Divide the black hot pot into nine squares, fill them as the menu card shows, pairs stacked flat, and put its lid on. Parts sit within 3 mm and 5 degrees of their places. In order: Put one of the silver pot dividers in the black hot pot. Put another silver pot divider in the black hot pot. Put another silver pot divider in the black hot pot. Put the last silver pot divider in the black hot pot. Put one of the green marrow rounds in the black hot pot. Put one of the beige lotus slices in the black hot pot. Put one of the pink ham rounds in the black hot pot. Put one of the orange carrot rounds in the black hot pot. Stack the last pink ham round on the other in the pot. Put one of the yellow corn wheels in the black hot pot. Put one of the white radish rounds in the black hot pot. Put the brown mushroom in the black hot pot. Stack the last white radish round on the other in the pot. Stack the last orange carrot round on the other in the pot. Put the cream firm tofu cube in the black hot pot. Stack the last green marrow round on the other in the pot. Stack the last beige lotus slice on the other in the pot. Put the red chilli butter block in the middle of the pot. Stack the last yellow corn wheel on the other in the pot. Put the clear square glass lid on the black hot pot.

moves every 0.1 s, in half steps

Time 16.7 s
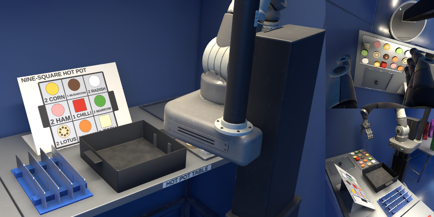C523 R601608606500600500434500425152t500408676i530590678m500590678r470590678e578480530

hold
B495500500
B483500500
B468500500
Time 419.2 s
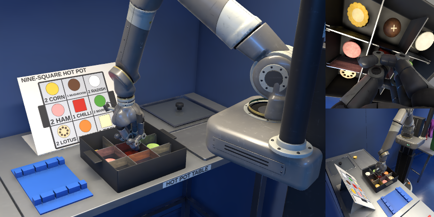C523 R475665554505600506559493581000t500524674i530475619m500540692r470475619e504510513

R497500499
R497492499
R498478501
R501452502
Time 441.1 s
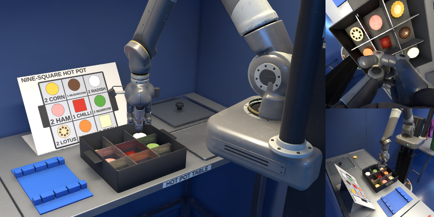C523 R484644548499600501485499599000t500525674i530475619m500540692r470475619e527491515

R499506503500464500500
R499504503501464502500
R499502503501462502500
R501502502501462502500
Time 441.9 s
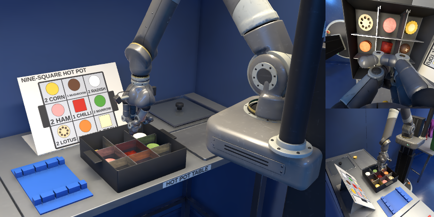C523 R483645549497600501434497575000t500525674i530475619m500540692r470475619e531492521

R501504502500464500500
R499504503500464500500
R497504504499464503500
R498502501499464503500
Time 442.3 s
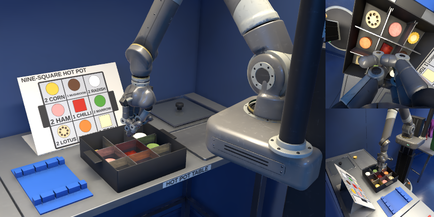C523 R483646549496600500416497554000t500525674i530475619m500540692r470475619e533493525

R501502502500462500500
R499504503500462500500
R497504504498464501500
R499504503499464503500
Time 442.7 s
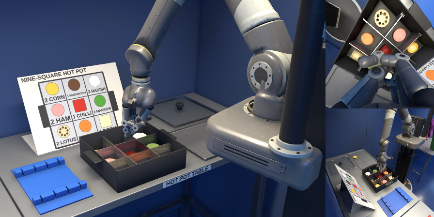C523 R483647550496600498404496527000t500525674i530475619m500540692r470475619e535495529

R501504502501462502500
R500504500500462500500
R498502501500464500500
R499504503498464501500
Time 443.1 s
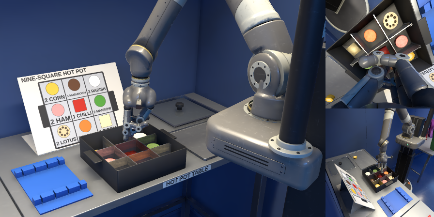C523 R483648550496600497400496499000t500525674i530475619m500540692r470475619e537496532

R501504502498464501500
R500504500498462501500
R500504500500464500500
R499508503501466502500
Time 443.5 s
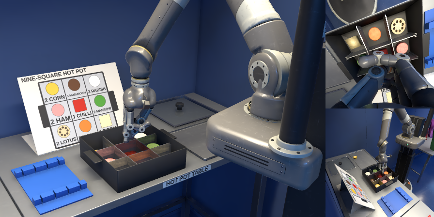C523 R483649550496600496404495471000t500525674i530475619m500540692r470475619e539498536

R499514503499472503500
R498534501498484501500
R498556501
R498560501
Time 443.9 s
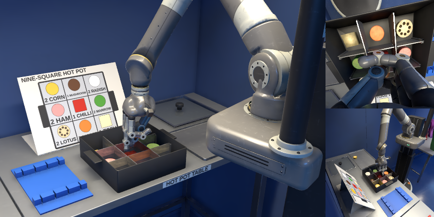C523 R483658551496600494408494461000t500525674i530475619m500540692r470475619e537504541

R499550503
R503532501e486522512
R502516499e494512506
R500506500e496504500
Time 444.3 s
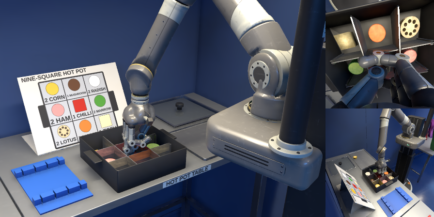C523 R483664551496600494408494461000t500525674i530475619m500540692r470475619e533509544

Re497500499
hold
hold
R500502500
R499504498
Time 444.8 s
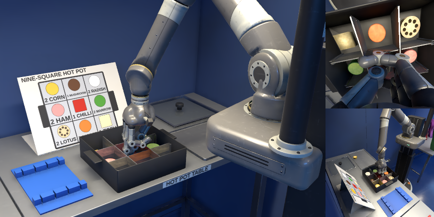C523 R483664551496600494408494461000t500525674i530475619m500540692r470475619e533509544

R501502497
R503500498
R505500497
R505502497
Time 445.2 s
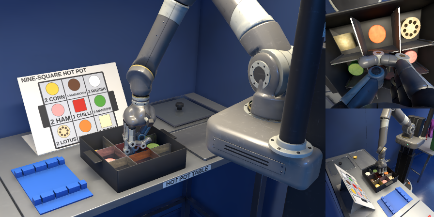C523 R483665550496600494408494461000t500525674i530475619m500540692r470475619e533509543

hold
hold
R499500498
hold
R499502498
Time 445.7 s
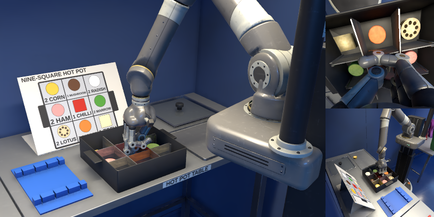C523 R483665550496600494408494461000t500525674i530475619m500540692r470475619e533509543

hold
R499502498
R500504500
hold
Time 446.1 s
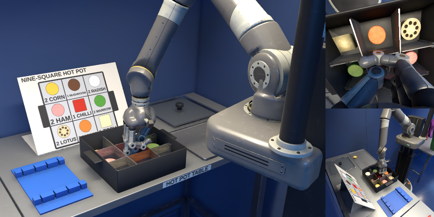C523 R483666550496600494408494461000t500525674i530475619m500540692r470475619e532510543

R500500500
R499492498
R499484498
R500474500
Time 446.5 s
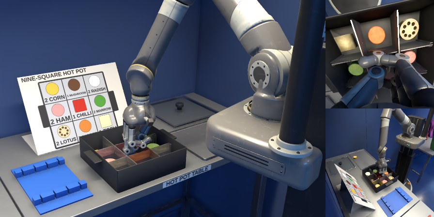C523 R483663549496600494408494461000t500525674i530475619m500540692r470475619e533509543

R501464502
R502442508502500499500
R505424520503500498500
R511428544504500495500
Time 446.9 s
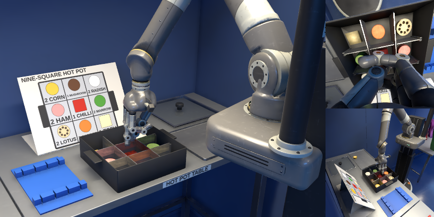C523 R484650553497600497408496461000t500525674i530475619m500540692r470475619e539501539

R517444564506500494500
R515462560504500495500
R509476541503500496500
R504490519
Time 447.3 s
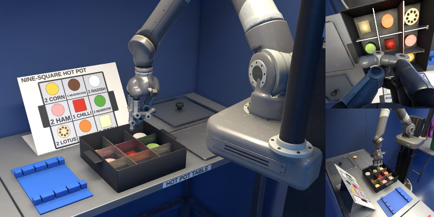C523 R487642564500600500408500461000t500525674i530475619m500540692r470475619e544497537

R501498506
hold
hold
hold
R496500500500506500500
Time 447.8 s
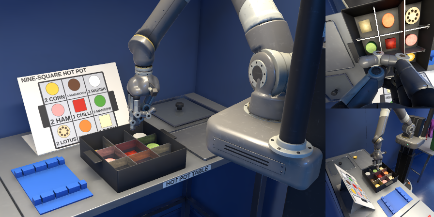C523 R487642564500600500408500462000t500525674i530475619m500540692r470475619e544497537

R490502503501514502500
R484506504501522502500
R479508507500530500500
R476506511498534501500
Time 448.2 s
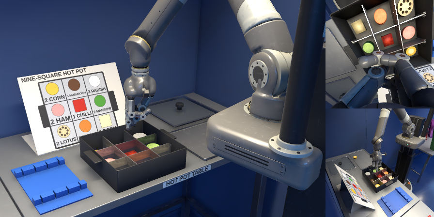C523 R483643565500600500402499480000t500525674i530475619m500540692r470475619e541498537

R479506512499536503500
R479508512501536502500
R479508512501534502500
R476508511501534502500
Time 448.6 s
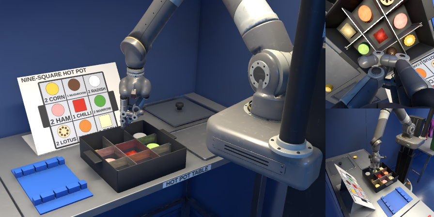C523 R478645568498600500400498507000t500525674i530475619m500540692r470475619e537501537

R477508513501534502500
R476508511502536503500e486512503
R477508513502536503500e485512502
R479508512501534502500
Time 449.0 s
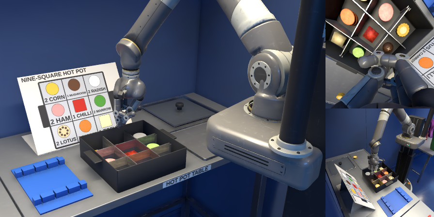C523 R474647571497600501405497531000t500525674i530475619m500540692r470475619e533503538

R478508510501534502500
R478510510501534502500
R482514508501532502500
R486526508501524502500
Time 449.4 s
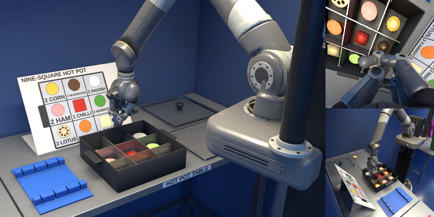C523 R469649573496600502416496554000t500525674i530475619m500540692r470475619e527506537

R489538504501512502500
R494550501
R497556499
R502552499
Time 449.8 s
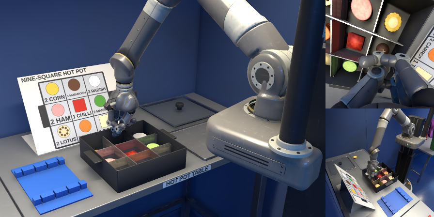C523 R467660573496600503419495559000t500525674i530475619m500540692r470475619e522513539

R503542501
R500528500
R499516498
hold
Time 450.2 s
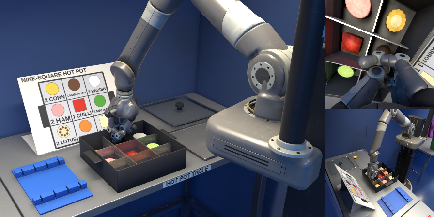C523 R467667573496600503419495558000t500525674i530475619m500540692r470475619e520518541

R502502499
hold
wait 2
R500502500
R500506500
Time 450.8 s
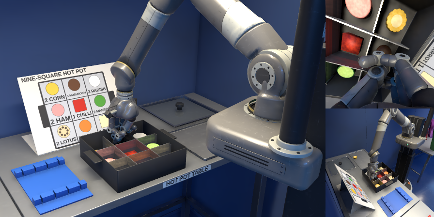C523 R468667573496600503419495558000t500525674i530475619m500540692r470475619e520518541

R501508502
R499506503
hold
R500500500
R502500499
